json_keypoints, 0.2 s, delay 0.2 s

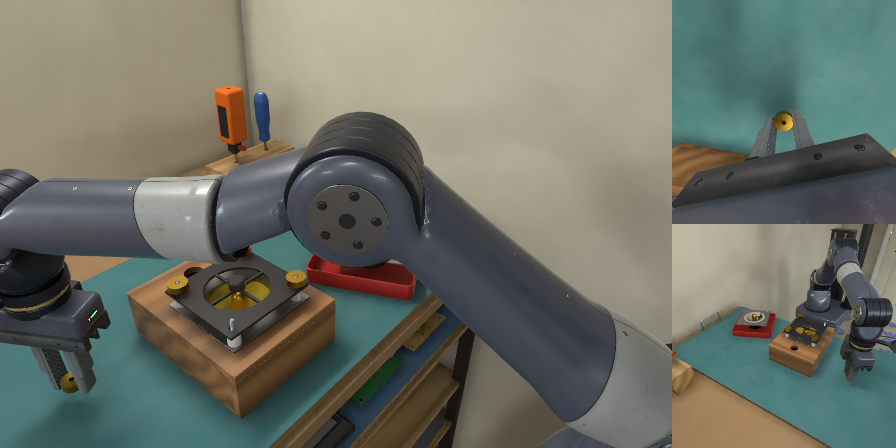R 567 377 49, 0 0 -100, 79 62 -1, 24. Camera 67 421 511, 62 -58 -53, -68 -73 0
{"arm": {"points": [567.8, 377.8, 168.9, 549.8, 363.6, 49.1, 584.7, 391.0, 48.8]}}

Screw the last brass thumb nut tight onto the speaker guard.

{"arm": {"points": [568.3, 377.1, 223.8, 561.4, 368.8, 103.9, 573.2, 385.0, 103.8]}}
